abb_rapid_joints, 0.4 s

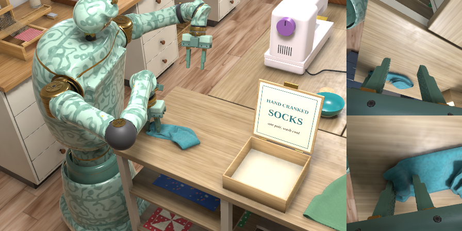R joints 107 28 -94 134 -127 106 -20, 361 -76 875, 7 1 -100, 100 5 7, 28. L joints 90 58 -53 120 144 -113 13, 445 192 995, 1 -42 -91, 100 3 0, 46. Torso joints 211. Base. Camera 931 -1200 1945, -31 71 -63, 94 34 -8
T_ROB_R: MoveAbsJ [106.9,27.9,-93.6,133.9,-127.4,105.7,-20.3], vmax, fine, tool0;
T_ROB_R: g_MoveTo 28.0;
T_ROB_L: MoveAbsJ [90.1,57.8,-53.3,120.3,144.3,-113.2,12.9], vmax, fine, tool0;
T_ROB_L: g_MoveTo 46.3;
Set_torso [210.7];
Set_base [0.0,0.0,0.0];

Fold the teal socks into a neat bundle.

T_ROB_R: MoveAbsJ [106.7,28.2,-93.9,133.3,-127.5,105.3,-21.1], vmax, fine, tool0;
T_ROB_R: g_MoveTo 8.5;
T_ROB_L: MoveAbsJ [90.2,57.7,-53.4,120.2,144.4,-113.2,13.0], vmax, fine, tool0;
Set_base [0.2,0.1,0.0];
